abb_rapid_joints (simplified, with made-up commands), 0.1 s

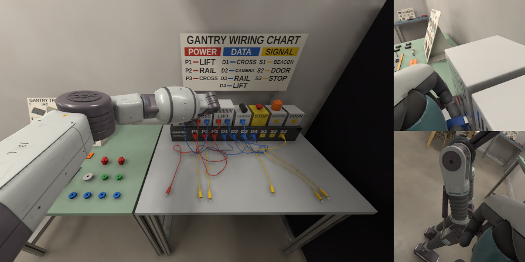R joints 77 138 -121 134 121 -48 -131, -26 -470 12, -4 0 -100, 2 100 0, 12, tips 24 36 133, 26 81 136, 8 54 93. L joints 111 14 -101 74 52 -104 152, 892 67 140, 38 6 -92, -5 -100 -8, 3, tips 23 -41 132, 27 -73 136, 9 -56 78. Torso joints 478. Base. Head 0 37. Camera 201 1 605, 80 0 -60, 0 -100 0
T_ROB_R: MoveAbsJ [77.2,137.8,-120.9,133.6,121.4,-48.3,-130.8], v10, fine, tool0;
T_ROB_R: g_MoveTo 11.6;
T_ROB_R: Set_thumb [24.2,35.7,133.3];
T_ROB_R: Set_index [26.0,81.0,135.5];
T_ROB_R: Set_middle [8.3,54.5,92.9];
T_ROB_L: MoveAbsJ [111.2,14.2,-100.7,73.6,51.8,-104.1,151.9], v10, fine, tool0;
T_ROB_L: g_MoveTo 3.0;
T_ROB_L: Set_thumb [22.6,-41.2,132.2];
T_ROB_L: Set_index [26.6,-73.2,136.1];
T_ROB_L: Set_middle [8.7,-55.9,78.5];
Set_torso [477.9];
Set_base [0.0,0.0,0.0];
Set_head [0.0,37.1];

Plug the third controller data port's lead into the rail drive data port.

T_ROB_R: MoveAbsJ [77.2,137.5,-120.7,133.6,121.4,-48.3,-130.5], v20, fine, tool0;
T_ROB_R: g_MoveTo 11.4;
T_ROB_R: Set_thumb [23.9,35.1,133.3];
T_ROB_R: Set_index [26.0,80.4,135.4];
T_ROB_R: Set_middle [8.0,54.6,92.6];
T_ROB_L: MoveAbsJ [111.1,13.3,-100.7,71.2,51.5,-103.2,150.7], v100, fine, tool0;
T_ROB_L: g_MoveTo 0.2;
T_ROB_L: Set_thumb [26.7,-57.1,124.4];
T_ROB_L: Set_index [30.8,-55.1,125.9];
T_ROB_L: Set_middle [8.7,-55.8,78.6];
Set_base [0.2,0.1,0.0];
Set_head [-0.2,37.1];
